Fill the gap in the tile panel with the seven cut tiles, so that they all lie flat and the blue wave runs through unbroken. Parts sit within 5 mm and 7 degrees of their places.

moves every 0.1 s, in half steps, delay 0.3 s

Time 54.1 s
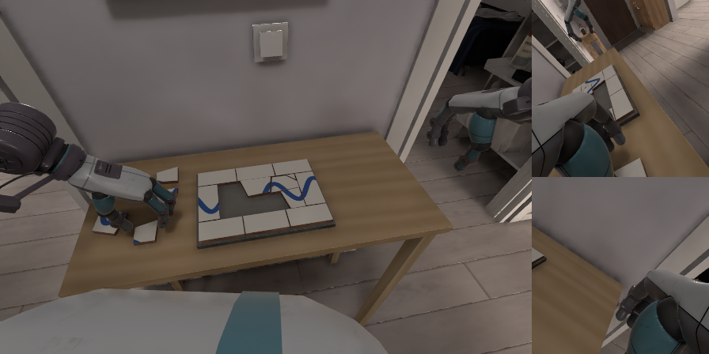C546 R594593365500600500482500598056t521520653i530596655m506596655e610488239 L433614338500600501403500477050t521477653i530407655m506407655e301522317

L491500498500510500500
L489500497500512500500
L489500497500510500500
L494500500500506500500
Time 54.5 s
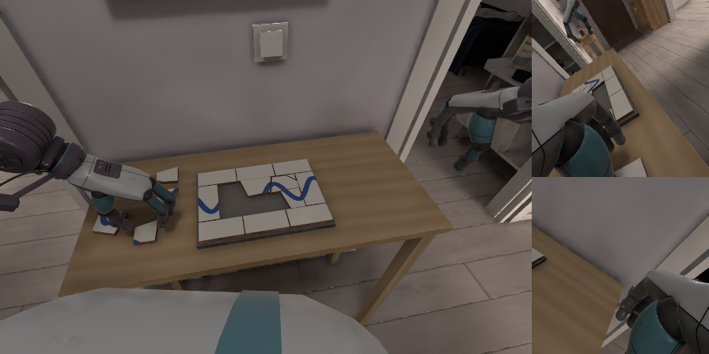C546 R594593365500600500482500598056t521520653i530596655m506596655e610488239 L432614338500600501402500480050t521477653i530407655m506407655e300521316

L498500501
hold
Le502494501
hold
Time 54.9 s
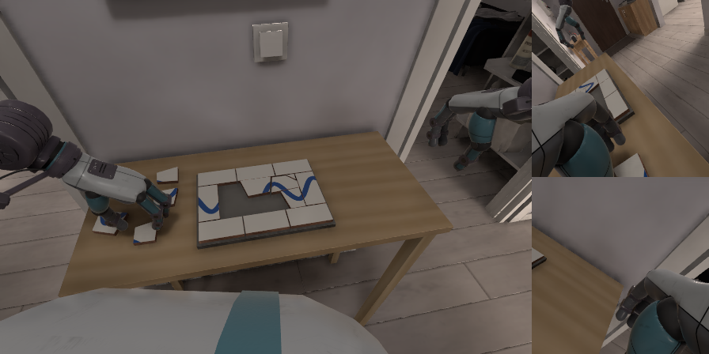C546 R594593365500600500482500598056t521520653i530596655m506596655e610488239 L430614338500600501401500486050t521477653i530407655m506407655e300521315

hold
L496510499500498500500
L494524500498496501500
L494530500
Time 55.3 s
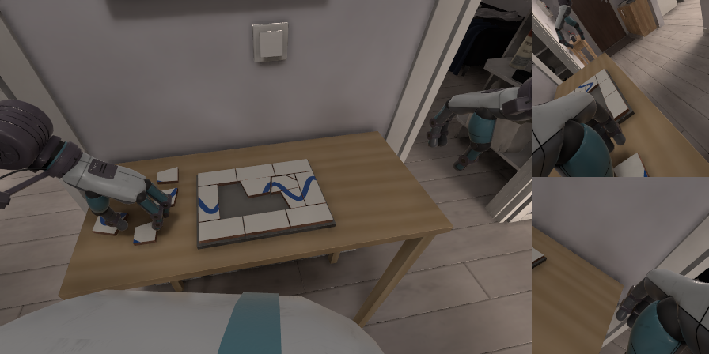C546 R594593365500600500482500598056t521520653i530596655m506596655e609488238 L430614338500600501401500486050t521477653i530407655m506407655e300520315

L496530501500498500500
L498524501
L500518500e504506505
Le506500505
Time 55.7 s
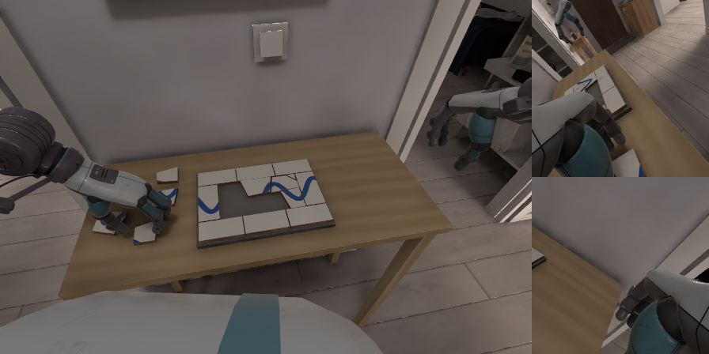C546 R594593365500600500482500598056t521520653i530596655m506596655e609488238 L429619338500600500401500484050t521477653i530407655m506407655e300524316

L500502500
hold
hold
Lt500495500i500504500m500504500
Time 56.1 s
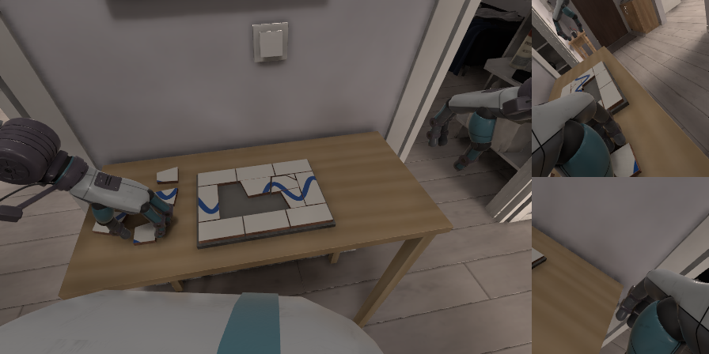C546 R594593365500600500482500598056t521520653i530596655m506596655e609488238 L429622338500600500401500484050t521477653i530407655m506407655e300524316

Lt500493500i500505500m500505500
Li500505500m500505500
Lt500496500i500506500m500505500
Lt500496500i500506500m500505500
Lt500501500i500501500m500501500
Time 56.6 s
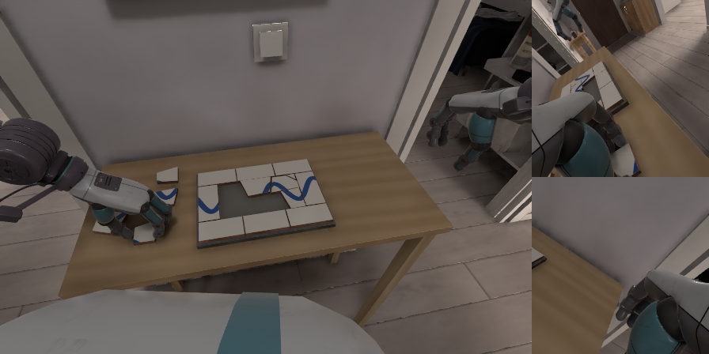C546 R594593365500600500482500598056t521520653i530596655m506596655e610488238 L429622338500600500401500484040t521472653i530411655m506411655e300524316

Lt501496499i500503499m500501499
Lt501495499
L500502500t501494499i500504499m500502499
Lm500502500
hold
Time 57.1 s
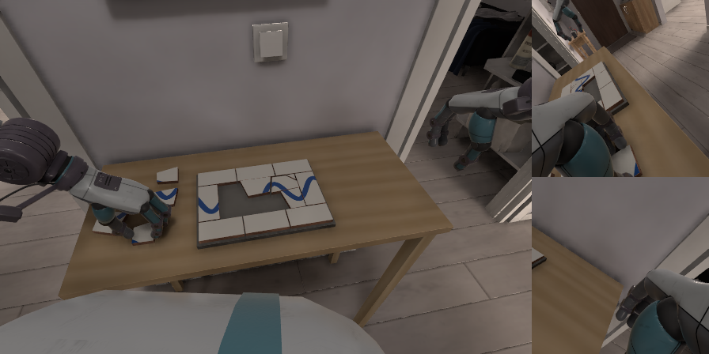C546 R594593365500600500482500598056t521520653i530596655m506596655e610488238 L429622338500600500401500484034t522469653i530415654m506414654e300524316

Lt500496499i500503499m500502500
Lt500495499i500504499
Lt500495499m500502499
Lt500494499i500503500
L500502500t500493499i500504500m500503500
Lt500492498m500503499
L500500500t501491498i500505499m500504499
Lt501490498
L500500500
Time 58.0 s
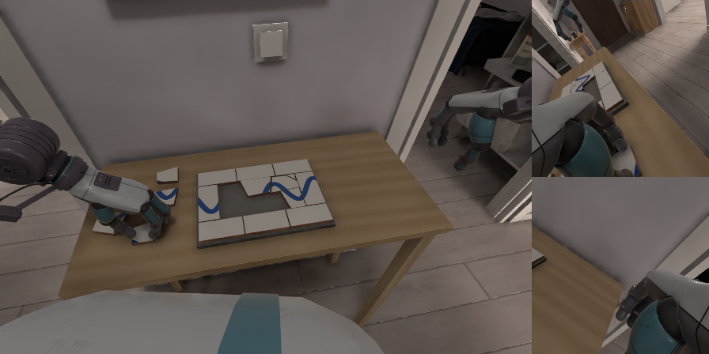C546 R594593365500600500482500598056t521520653i530596655m506596655e610488238 L429622338500600500401500484027t522465652i530420654m506416654e300524316

L500498500
L500496500
hold
hold
hold
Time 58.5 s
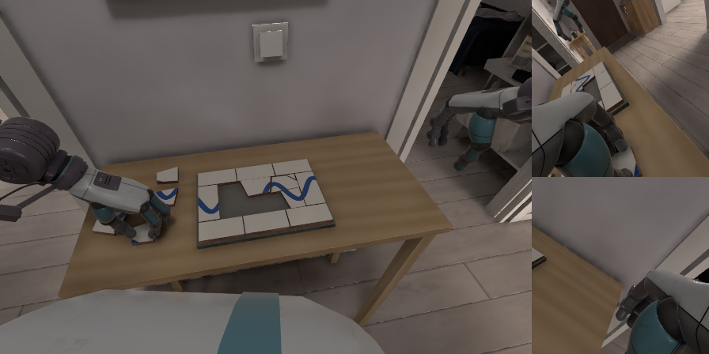C546 R594593365500600500482500598056t521520653i530596655m506596655e610488238 L429622338500600500401500484027t522465653i530420654m506416654e300524316

L500488500
L500474500
L505462503500504500500
L514458504500514500500
L533466511500532500500
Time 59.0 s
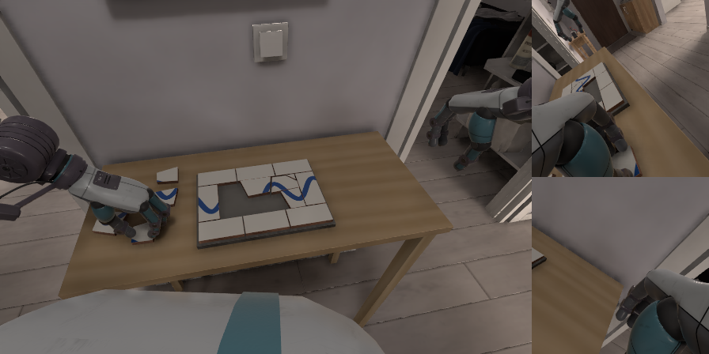C546 R594593365500600500482500598056t521520653i530596655m506596655e610488238 L429620338500600500401500484027t522465653i530420654m506416654e299523315

L551480518500550500500
L565492522498562501500e578504581
L572498525498570501500e589522588
L576500525500574500500e604536590
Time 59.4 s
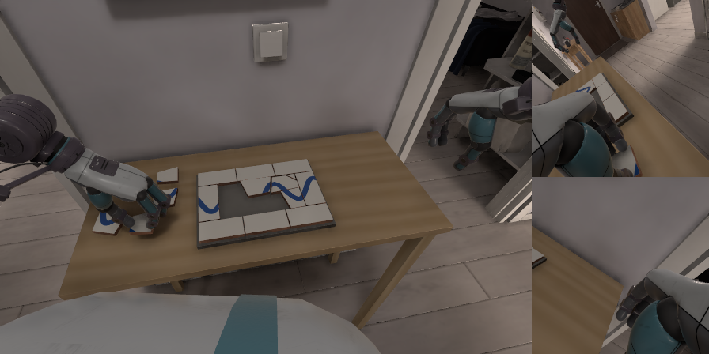C546 R594593365500600500482500598056t521520653i530596655m506596655e609488238 L434612339500600501400500501027t522465653i530420654m506416654e306518322

L580500524500578500500e616540589
L585500525500582500500e632538586
L585502527500582500500e644534578
L581506526500578500500e646526565
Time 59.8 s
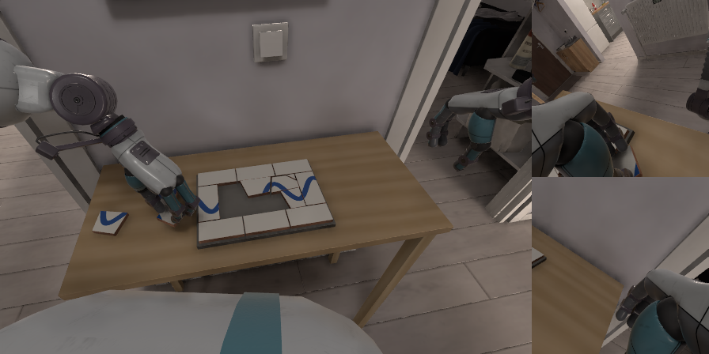C546 R594593365500600500482500598056t521520653i530596655m506596655e609488239 L450611344500600500415500553027t522465653i530420654m506416654e329525342

L574506524501572502500e643518552
L557512517501554502500e615514535
L536516510502534501500
L515516508502518501500
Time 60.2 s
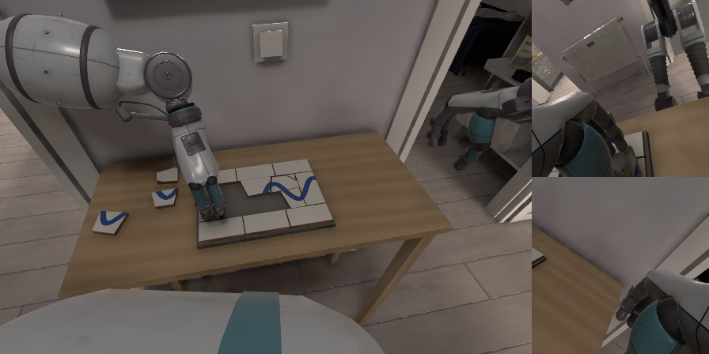C546 R594593365500600500482500598056t521520653i530596655m506596655e609488239 L468611350501600499460501592027t522465653i530420654m506416654e359531356

L503514503502506501500
hold
L500504500
hold
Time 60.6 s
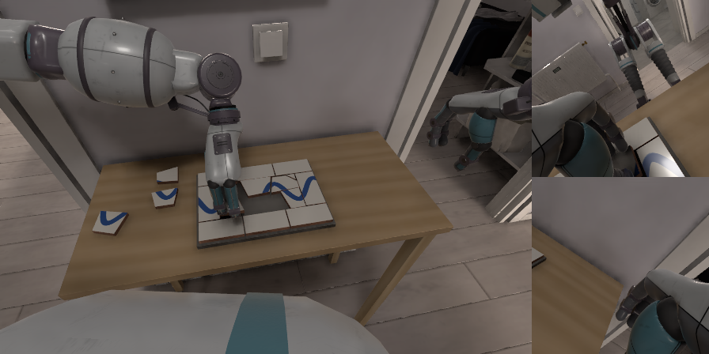C546 R594593365500600500482500598056t521520653i530596655m506596655e609488238 L475614352500600499483501599027t522465653i530420654m506416654e370534358

L500500500
hold
L498500501
L499502502500498500500
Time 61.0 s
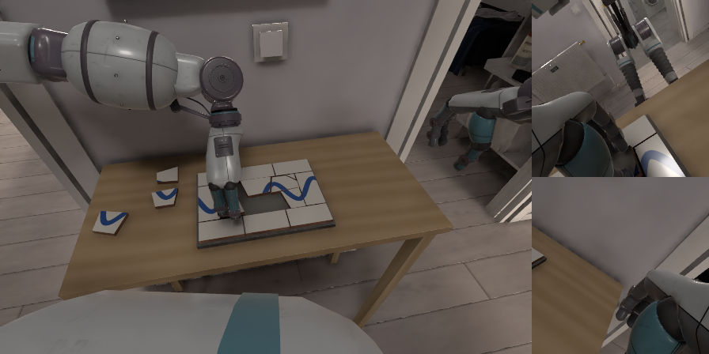C546 R594593365500600500482500598056t521520653i530596655m506596655e609488238 L475615352500600500483500598027t522465653i530420654m506416654e370534358

L501502504
L501502504
L501504502
L500508500
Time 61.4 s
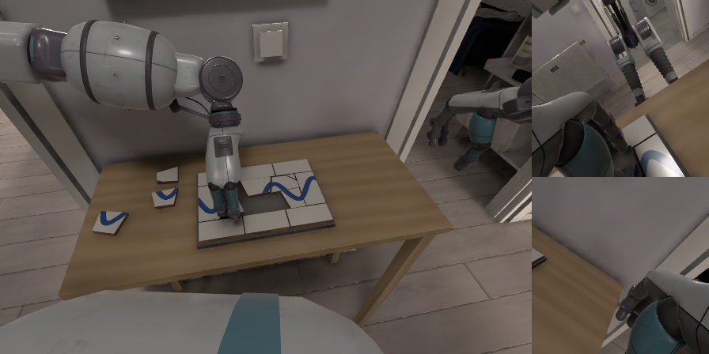C546 R594593365500600500482500598056t521520653i530596655m506596655e609488238 L475615352500600500482500598027t522465653i530420654m506416654e370534358

L499510498
L499510496
L499506496
hold
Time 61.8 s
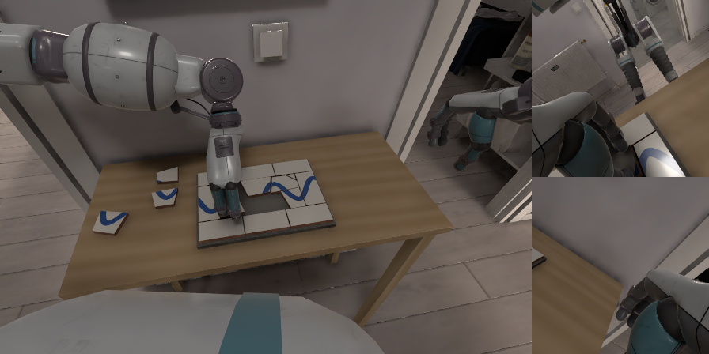C546 R594593365500600500482500598056t521520653i530596655m506596655e609488238 L475617353500600500482500598027t522465653i530420654m506416654e370535358

hold
Lt501491498
Lt500499499i500498499m500498499
L500498500t500511500i500488500m500491500
L500496500t500517501i500483501m500489501
L500490500i500485501m500489501
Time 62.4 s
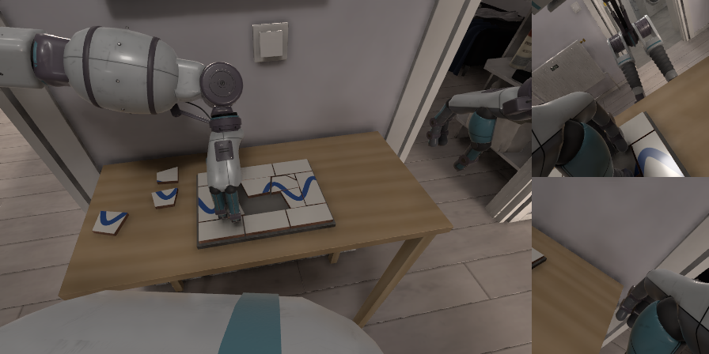C546 R594593365500600500482500598056t521520653i530596655m506596655e609488238 L475618352500600500482500598027t522465653i530420654m506416654e370536358

L498484499e496484499
L491476498
L483472499500502500500
L460478497500506500500
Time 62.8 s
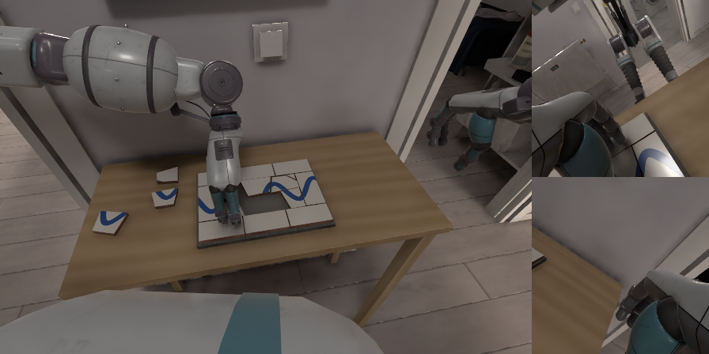C546 R594593365500600500482500598056t521520653i530596655m506596655e609488238 L474616352500600500482500598057t521480653i530403655m506404655e369534358

L434486495500510500500e444486485
L410494493500512500500e429486479
L398498493498514501500e419490474
L393500490498516501500e418494470
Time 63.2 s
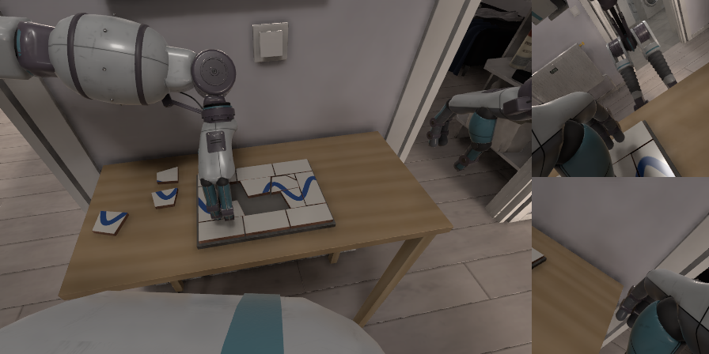C546 R594593365500600500482500598056t521520653i530596655m506596655e610489238 L468611351500600500485500599060t521482654i530402655m506402655e361531356

L395500489499516502500e424494468
L395500489499516502500e420492463
L395502491499516502500e422494461
L393500492499514502500e422492456
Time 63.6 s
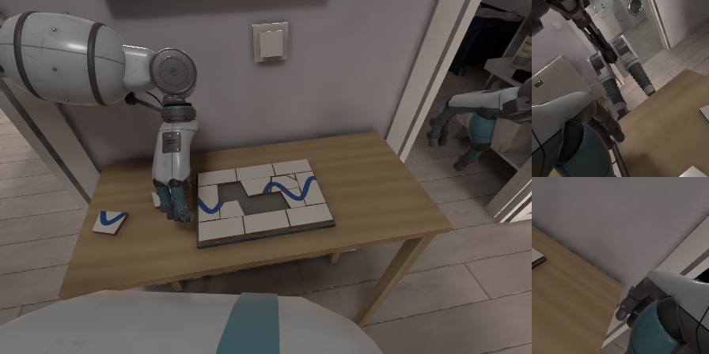C546 R594593365500600500482500598056t521520653i530596655m506596655e610488238 L446610349501600500496500600060t522482654i530402655m506402655e343529350

L395500491499514502500e428492455
L402502492501514502500e432494453
L412506491501514502500e441498457
L436512494499510502500e462502470
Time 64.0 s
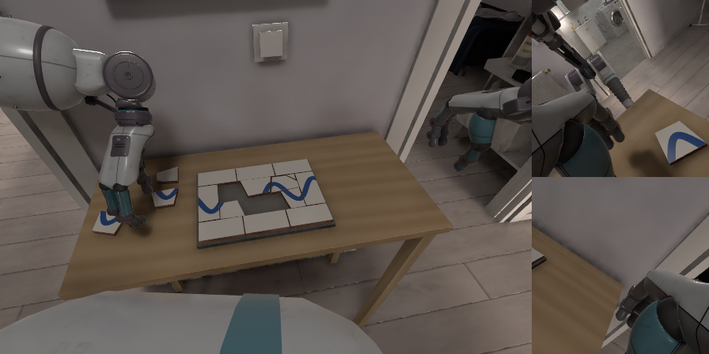C546 R594593365500600500482500598056t521520653i530596655m506596655e610488238 L422610348501600500507500600060t522482654i530402655m506402655e326528340

L462514499499506502500
L484516501
L494512500
L500504500
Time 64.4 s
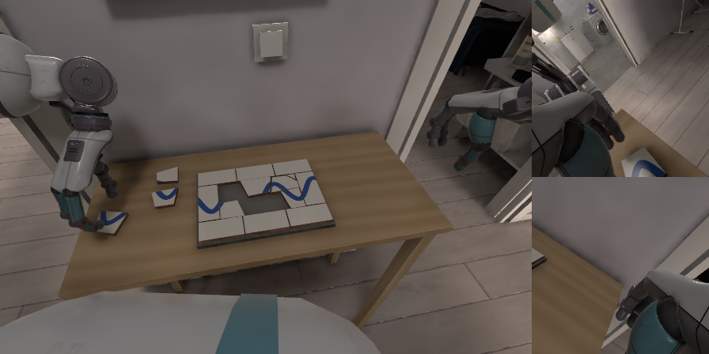C546 R594592365500600500482500598056t521520653i530596655m506596655e610488238 L406612346501600500515500599060t522482654i530402655m506402655e316528333

hold
L500500500
hold
L501502502
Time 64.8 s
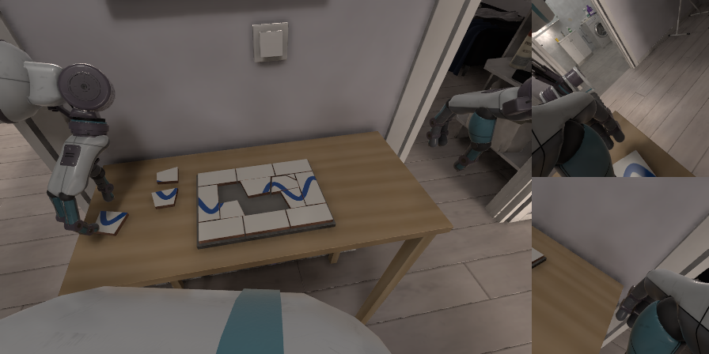C546 R594593365500600500482500598056t521520653i530596655m506596655e610488239 L404614346500600500516500599060t522482654i530402655m506402655e316529333

L499512504
L499522504501498502500
L499530504
L501532502
L500526500
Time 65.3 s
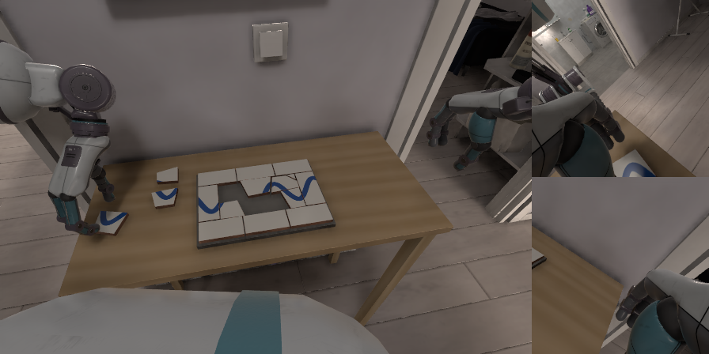C546 R594593365500600500482500598056t521520653i530596655m506596655e610488239 L404616346500600500516500599060t522482654i530402655m506402655e316530333

L500516500
L500508500e501496502
hold
hold
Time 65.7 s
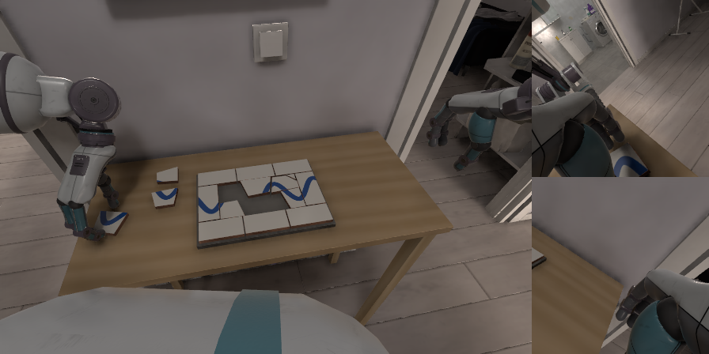C546 R594593365500600500482500598056t521520653i530596655m506596655e610488239 L404622347499600500515500599060t522482654i530402655m506402655e317533334

hold
Lt500495500i500502500m500502500
Lt500492500i500505500m500506500
hold
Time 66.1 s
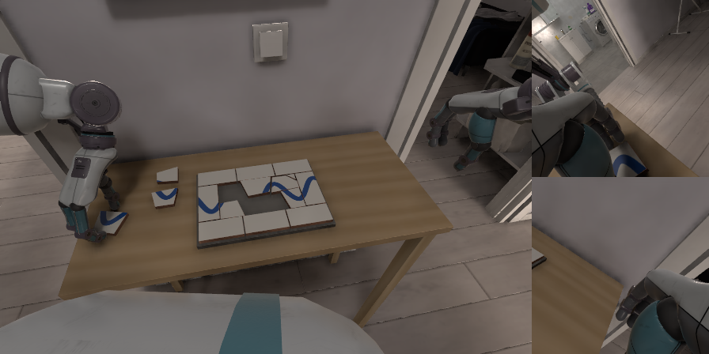C546 R594593365500600500482500598056t521520653i530596655m506596655e609488238 L404622347499600500515500599060t522482654i530402655m506402655e317533334

Lt500495500i500505500m500501500
Lt500500499i500501500m500501499
Lt500495499i500503500m500503499
Lt500494499
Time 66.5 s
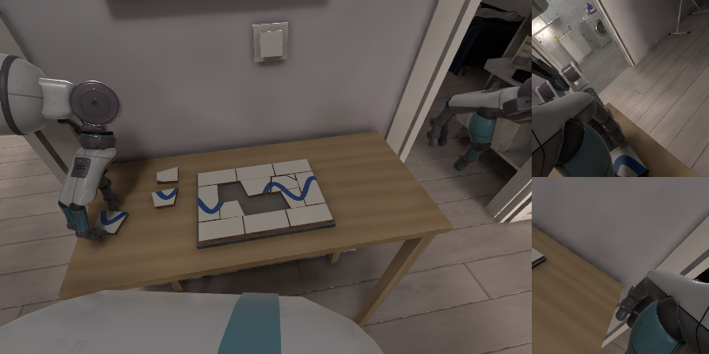C546 R594593365500600500482500598056t521520653i530596655m506596655e609488238 L404622347499600500515500599050t522476653i530406655m506405655e317533334

hold
Li500504499m500503499
Lt500495499
Lm500503500
hold
L500500500
Lt500496500
L501500502i500502500m500502500
Lm500503500
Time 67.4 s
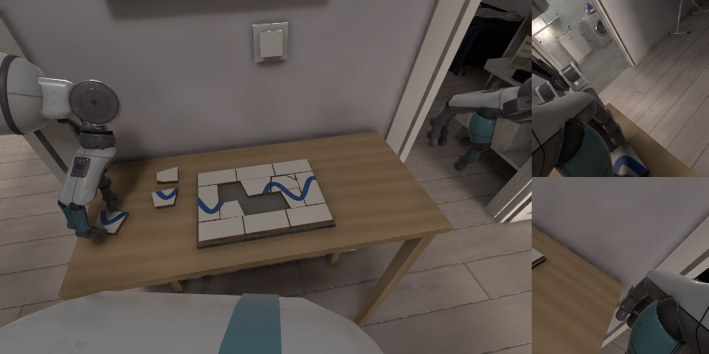C546 R594593365500600500482500598056t521520653i530596655m506596655e609488238 L404622347499600500515500599043t522472653i530409654m506408654e317532334

L500500500t500496499i500503500m500504499
L500500500t500495499i500503500m500504499
Lt500495499i500504500m500504499
L500498500t500494499
Lt500493499i500503499m500505499
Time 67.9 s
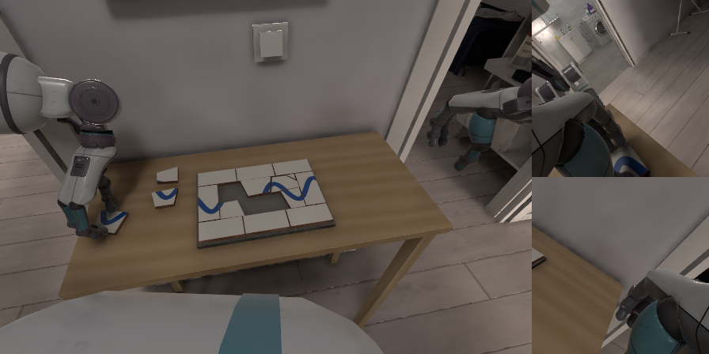C546 R594593365500600500482500598056t521520653i530596655m506596655e609488238 L404622347499600500515500599037t522469652i530413654m506410654e317532334

L500498500t500492498i500504499
L500496500t501491498
Lt501490498i500505499m500505499
L500496500t501489498
L500498500
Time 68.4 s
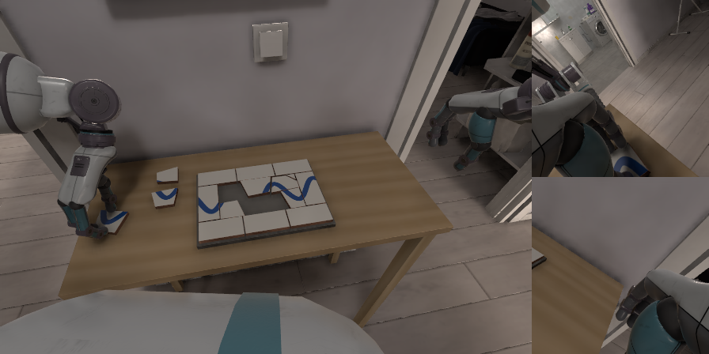C546 R594593365500600500482500598056t521520653i530596655m506596655e609488238 L404621347499600500515500599037t522469653i530413654m506410654e317532334

hold
hold
L500488500
L500476500499498498500
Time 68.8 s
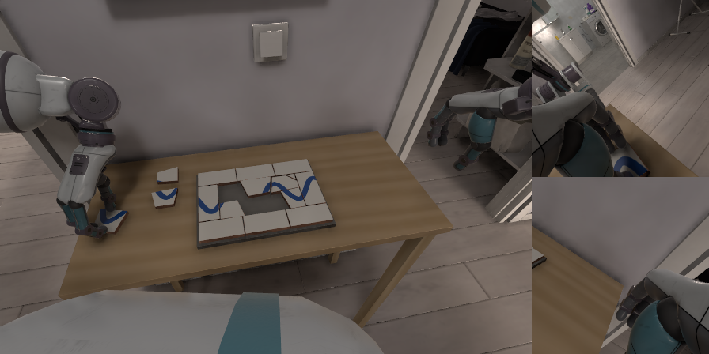C546 R594593365500600500482500598056t521520653i530596655m506596655e609488238 L404621347499600500515500599037t522469653i530413654m506410655e317532334

L504464501499494498500
L511460501500486500500
L523468508500468500500e497484497
L537480512500448500500e494488493
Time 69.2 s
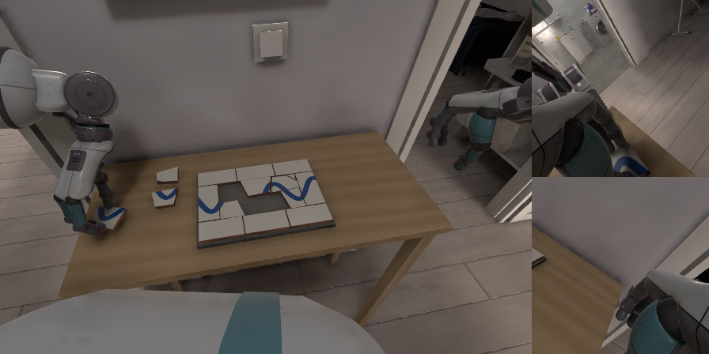C546 R594593365500600500482500598056t521520653i530596655m506596655e609488238 L405616347500600500513500599037t522469653i530413654m506410655e316530333

L550490514500432500500e491500492
L557496517499422498500e488504489
L556504515499418498500e480510483
L558498518501418498500e477502480
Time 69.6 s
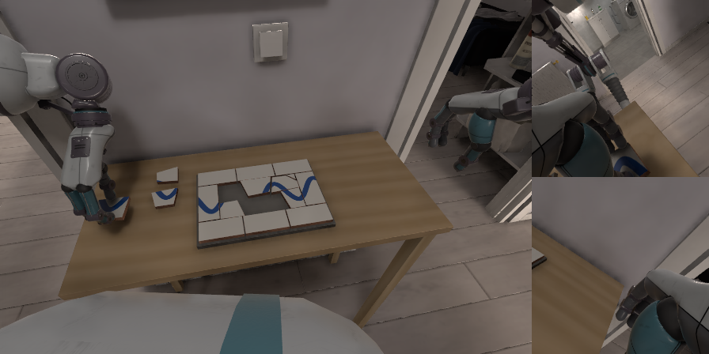C546 R594592366500600500482500598056t521520653i530596655m506596655e609488238 L413611349499600501477499597037t522469653i530413654m506410655e315528332

L559500516501416498500e480498481
L559500516501416498500e480490481
L556500515501420496500e485484484
L555498515503424495500e493472490
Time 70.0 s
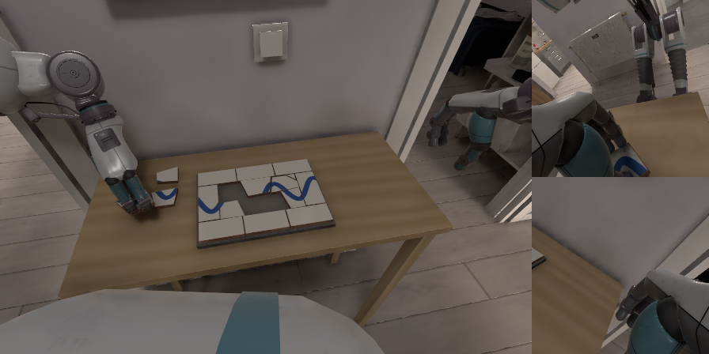C546 R594593365500600500482500598056t521520653i530596655m506596655e609489238 L425611353498600500424498565037t522469653i530413654m506410655e312528329

L547500511503434497500e502464499
L540500509503446497500e510464505
L536500508501450498500e515462508
L534496511501452498500e522464512
